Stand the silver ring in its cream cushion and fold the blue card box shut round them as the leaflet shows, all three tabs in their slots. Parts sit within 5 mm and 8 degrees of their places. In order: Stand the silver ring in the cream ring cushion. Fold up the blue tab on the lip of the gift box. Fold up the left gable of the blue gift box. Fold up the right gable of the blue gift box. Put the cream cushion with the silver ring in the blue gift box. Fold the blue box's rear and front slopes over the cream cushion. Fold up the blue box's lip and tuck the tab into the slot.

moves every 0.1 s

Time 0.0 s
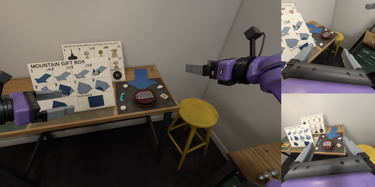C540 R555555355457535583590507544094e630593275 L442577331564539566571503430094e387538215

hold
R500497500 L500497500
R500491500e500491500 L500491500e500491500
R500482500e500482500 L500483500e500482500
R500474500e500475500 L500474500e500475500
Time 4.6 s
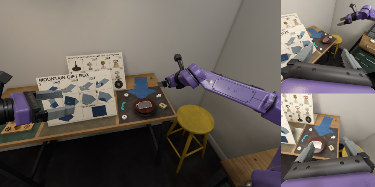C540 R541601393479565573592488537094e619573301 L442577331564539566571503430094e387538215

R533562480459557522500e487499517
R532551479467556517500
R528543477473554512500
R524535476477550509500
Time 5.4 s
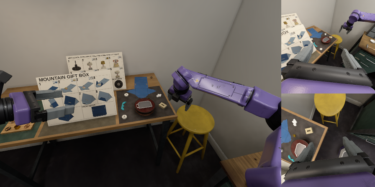C540 R556626377517596523569505428094e611572310 L442576331564539566571503430094e387538215

R506509486492522500500e494501506
R504506490495516500500e496501504
R502503493497509500500e498500502
Re499500501
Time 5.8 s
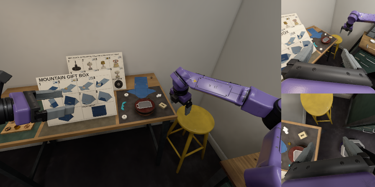C540 R558629374520597513554500416094e610573311 L442576331564539566571503430094e387538215

hold
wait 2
L500500501
L502499504501499500500
R500500500 L504499511503497500500e503497508
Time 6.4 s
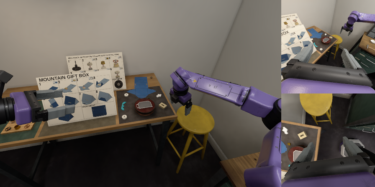C540 R558629374520597513554500416094e610573311 L442576332564539567571503430094e387538215

L507499519505494500500e504495513
L509502526505491500500e507493520
L511507532505489502500e508493526
L511514535504486504500e511494532
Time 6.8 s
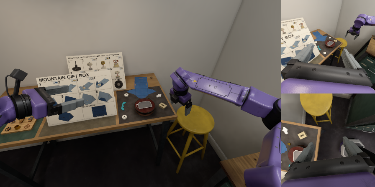C540 R558629374520597513554500416094e610573311 L445578341556535575578508438094e389536222

L512524536502484507500
L513537533498482510500e515499541
L514550526492482514500e517502545
L511561515485479515500e519504545
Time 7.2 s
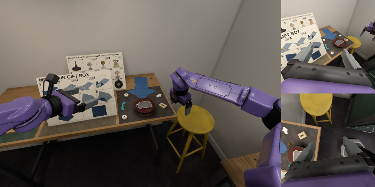C540 R558629374520597513554500416094e610573311 L450591353534544583588517455094e394535236

L500564503479474512500e522502540
L497557495476470507500e527499537
L523539495475471500500e536499542
L561525493474477493500e545503548
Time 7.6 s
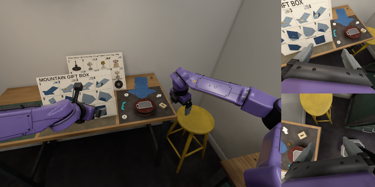C540 R558629374520597513554500416094e610573312 L454609353504568573598513482094e403536250

L593518484472483488500e550508550
L606516470470489486500e550512544
L605513457469494486500
L593509450470497487500
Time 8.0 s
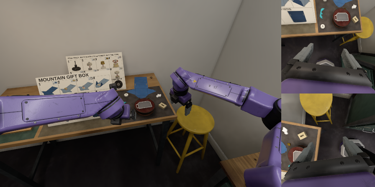C540 R558629374520597513554500416094e609573311 L489615342509589545600493495094e419539266

L577505450474499489500
L558501458479501491500
L538500471486501494500
L519499486493501496500
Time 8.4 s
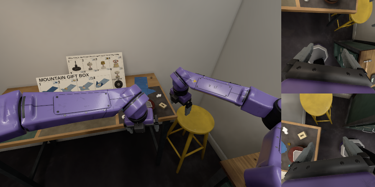C540 R558629374520597513554500416094e610573311 L509615329518596522598482498094e430543273

hold
hold
hold
hold
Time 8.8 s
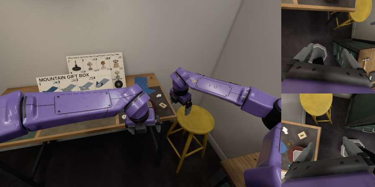C540 R558629374520597513554500416094e610573311 L510615328519596522598481498094e430544273

L500500500
B504500495
B513500485
B525499472
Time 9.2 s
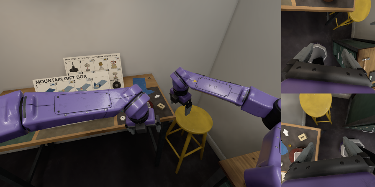C540 R558628374520597513554501416094e609573313 L510615329519596522598481498094e430544273

R500502503 B535499460
R501503505 L501502505 B544498450
R502502503 B552497441
R502501501500501500500 B559497434
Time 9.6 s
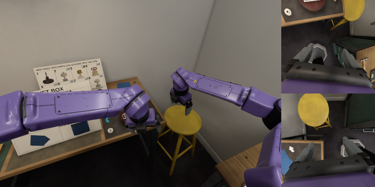C540 R558629374520597513554500416094e609573311 L510615328519596522598481498094e430544269

B563496430
B566495425
B567495425
B565496428
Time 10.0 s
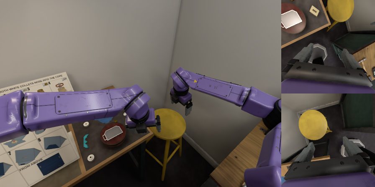C540 R559629374520597513553500415094e609573310 L510615328519596522598481498094e431544268

B562496431
R501499498 B557496435
B550497444
B541498455
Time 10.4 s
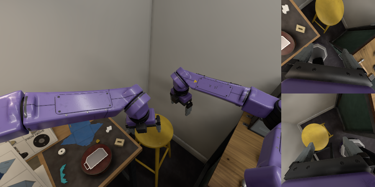C540 R558629373520597513553500415094e610573310 L510615328519596521598481498094e430544269

R500498498 B532498465
R499498498 B522499476
B511499490
R498498498 L498499497 B503499502
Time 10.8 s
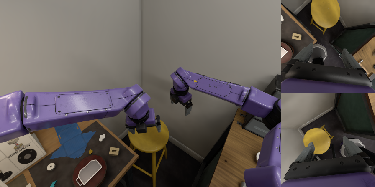C540 R558629374520597513553500415094e610573310 L510615328519596521598481498094e430544272

B503499513
B507499525
R498500501 B511500538
R497502503499499499500 B515500551
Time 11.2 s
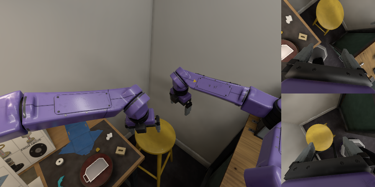C540 R558629374520597513553501415094e611573309 L510615328519596522598481498094e431544274

B518500561
R497500501 L497500500 B519501569
B521501576
B522501579
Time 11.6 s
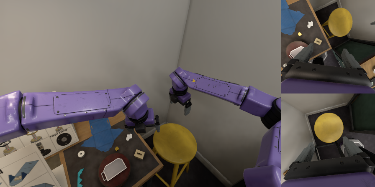C540 R557629374521597513554500416094e612573308 L509615328519596522598481498094e431544274

B523501581
R499500500 B522501581
B522501578
B520501573
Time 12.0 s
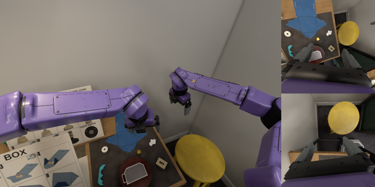C540 R557629374521597513554499416094e612573308 L509615328519596521598481498094e431544274

B518501565
B515501555
R502499499 B512501543
L502499499 B509500531
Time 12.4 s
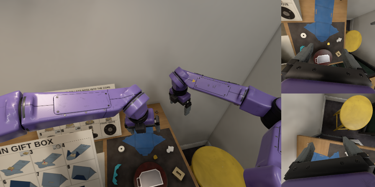C540 R558629374521597513554499416094e611573310 L510615328519596522598481498094e431544273

R503500499 B505500517
R503500498 L503499499
hold
hold
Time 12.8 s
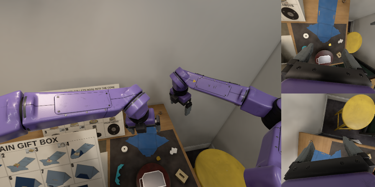C540 R558629374521597513554500416094e609573312 L510615328519596522598481498094e430544273

hold
hold
hold
hold
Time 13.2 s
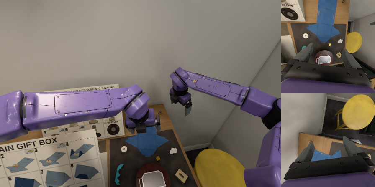C540 R558629374521597513554500416094e610573311 L510615328519596522598481498094e430544273

hold
R488510511499502502483
R475520523499504503466
R464528532498506504500
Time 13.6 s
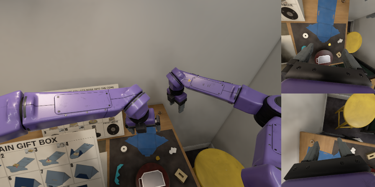C540 R553633379519598511551500414060e605573315 L510615329519596522598481498094e430544274

R461529535498507504484
R462529534498507505500
R464530532499506505492
R470534528499505504500
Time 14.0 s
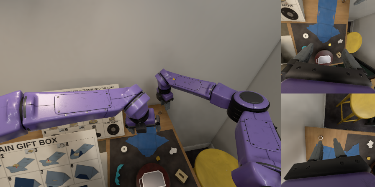C540 R540644390515599506544499410036e590577325 L510615328519596522598481498094e430544273

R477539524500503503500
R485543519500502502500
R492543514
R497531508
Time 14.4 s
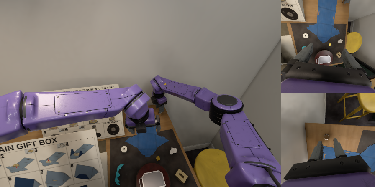C540 R535658397513599505542499409036e578584328 L510615328519596522598481498094e430544273

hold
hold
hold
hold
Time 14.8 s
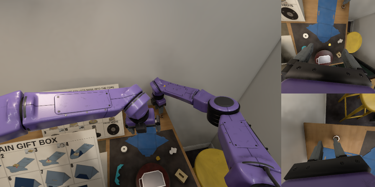C540 R535660397513599506542500409036e576586329 L510615328519596522598481498094e430544273

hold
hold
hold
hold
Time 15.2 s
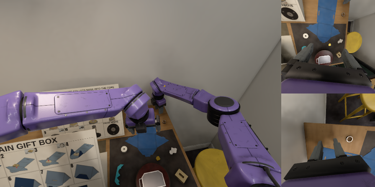C540 R535660397513599506542500409036e577586329 L510615328519596522598481498094e430544273

hold
R502501488499500502500
R505503476498500504500
R508503467498500506500
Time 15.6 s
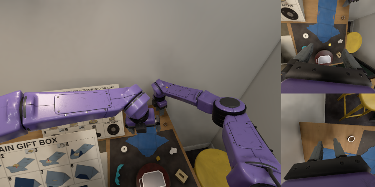C540 R536661392510599505542500409036e581586327 L510615328519596522598481498094e430544273

R508503465498501506500
R508503465497501506500
R507504466497501506500
R506507470497500505500
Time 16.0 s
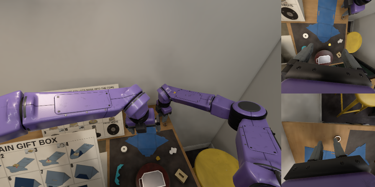C540 R539662380503600502541501409036e593586323 L510615328519596522598481498094e430544273

R504510476498500504500
R503513485
R501514493
R500510498
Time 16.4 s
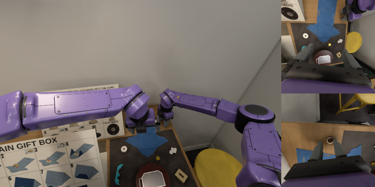C540 R539666376500600501541501409036e598587320 L510615329519596522598481498094e430544274

R500508499499500500496
hold
R501508501499500500496
hold
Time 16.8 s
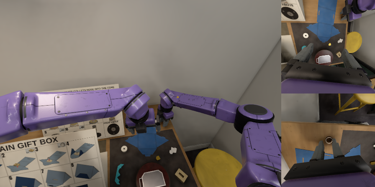C540 R540666376500600500541500409029e598587321 L510615329519596522598481498094e430544274

R501508501500500501496
hold
R500508501500500500496
R500508501500500500500
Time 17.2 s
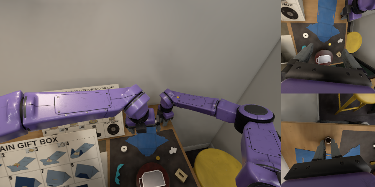C540 R539666376500600500541500409021e598587321 L510615329519596522598481498094e430544274

R500508502500500500496
hold
R500508502500500501496
hold
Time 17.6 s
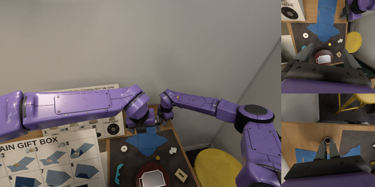C540 R539666376500600500541500409015e598587321 L510615329519596522598481498094e430544274

R500508502500499500496
hold
R500508502500500500497
hold
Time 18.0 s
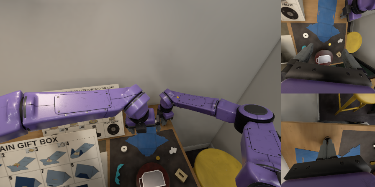C540 R539666376500600500541500409006e598587321 L510615329519596522598481498094e430544274

R501508502500500500497
hold
hold
hold
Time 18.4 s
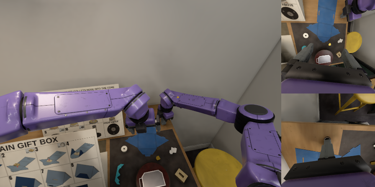C540 R539666376500600501541500409000e598587321 L510615329519596522598481498094e430544274

R501508502500500500518
hold
hold
hold
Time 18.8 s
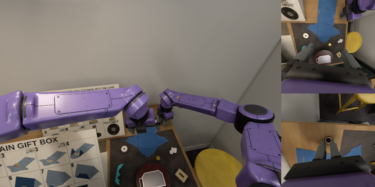C540 R539666376500600501541501409018e598587321 L510615329519596522598481498094e430544274

R501508500499500500518
hold
R501504501
hold
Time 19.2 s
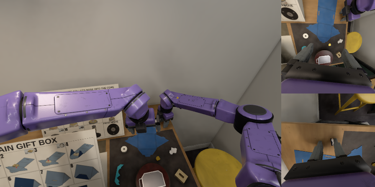C540 R539667375500600500541500409036e597588320 L510615328519596522598481498094e430544273

R500492500502500496500e501500499
R500479500505500490500
R500474501506500488500
R500481501505500491500
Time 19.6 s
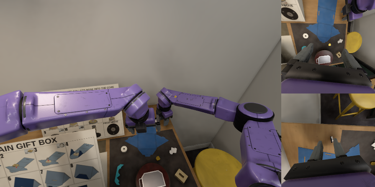C540 R540661375510599505541501409036e597586321 L510615328519596522598481498094e430544273

R500492500502500495500
hold
hold
hold
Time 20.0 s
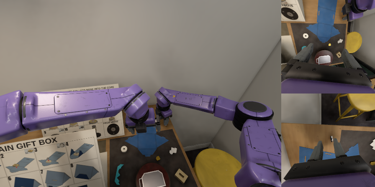C540 R540660375513599506541500409036e596585321 L510615328519596522598481498094e430544273

R503499498500500500497
R506498495500500500495
R510497494499500500497
R510497494
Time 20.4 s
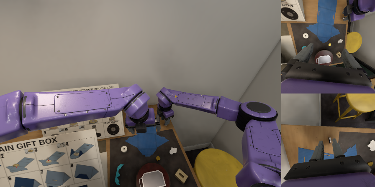C540 R542659374513599506541500409030e598584320 L510615328519596522598481498094e430544273

R507498496
R503500498
R501503499
R500507499
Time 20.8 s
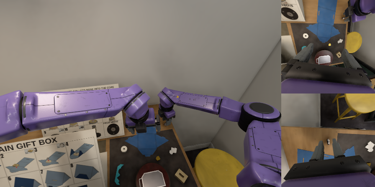C540 R543659373513599505541500409030e600584319 L510615328519596522598481498094e430544273

R500510500
R500510500
R500507500
hold
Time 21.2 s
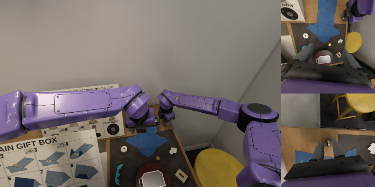C540 R543663373513599505541499409030e599585319 L510615328519596522598481498094e430544273

hold
hold
R500500500500500500495
hold
R500500500500500500495
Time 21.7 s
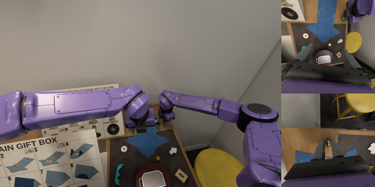C540 R544663373513599505541499409025e599585320 L510615328519596522598481498094e430544273

R500500500500500500495
R500500500500500500495
R500500500500500500495
R500500499500500500495
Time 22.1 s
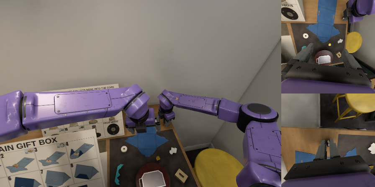C540 R544663373513599505541499409015e599585320 L510615328519596522598481498094e430544273

R499500499500500500495
R500500500500500500496
R500499500500500500497
hold
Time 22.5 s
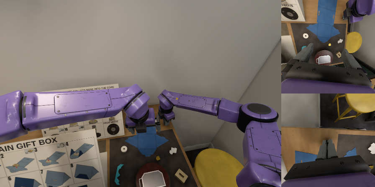C540 R544663373513599505541499409008e599585320 L510615328519596522598481498094e430544273

R500500500500500500497
R500500500
hold
R499500500501500500504
hold
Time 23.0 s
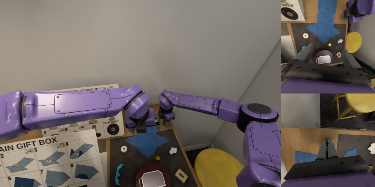C540 R543663373513599505541500409008e599585320 L510615328519596522598481498094e430544273

hold
hold
hold
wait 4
R500483499500499500500
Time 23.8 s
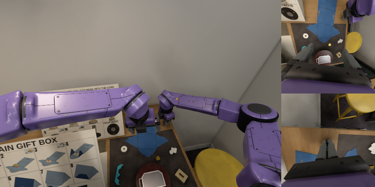C540 R543663373513599506541500409008e599585320 L510615328519596522598481498094e430544273

R500469497500495500500
R498465493502483499500
R496473488503471499500
R495483485504462498500
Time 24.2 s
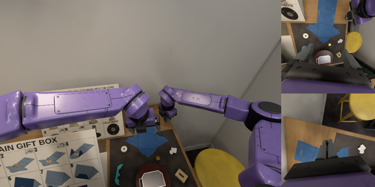C540 R543652371511599511561502421008e603581318 L510615328519596522598481498094e430544273

R494489484504458498500
R494494484504457498500
R493495483504457498500
R493495483505457498500
